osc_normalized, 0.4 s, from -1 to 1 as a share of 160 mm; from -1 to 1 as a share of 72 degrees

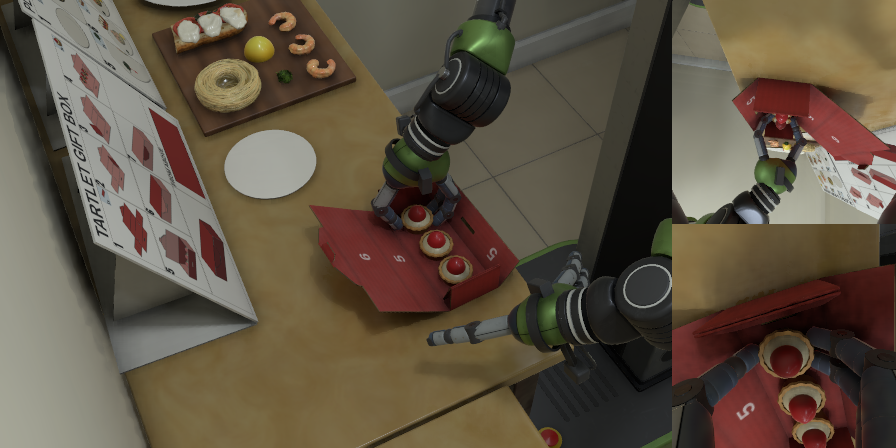R 331 -54 19, 0 0 -100, -98 18 0, 38, tips 0 -28 145, 12 27 146, -12 28 146. L 327 163 90, -2 -72 -70, 100 1 -4, 126, tips 0 103 127, 12 -102 129, -12 -101 129. Base. Camera 723 640 1014, -23 -58 -78, -90 44 -7

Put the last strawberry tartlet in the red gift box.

[0.000, 0.000, 0.000, 0.000, 0.000, 0.000, 0.47, 0.000, -0.011, 0.008, 0.000, 0.022, 0.003, 0.000, 0.028, 0.002, 0.000, 0.000, 0.000, 0.000, 0.000, 0.000, -1.00, 0.000, 0.000, 0.000, 0.000, 0.000, 0.000, 0.000, 0.000, 0.000, 0.000, 0.000, 0.000]
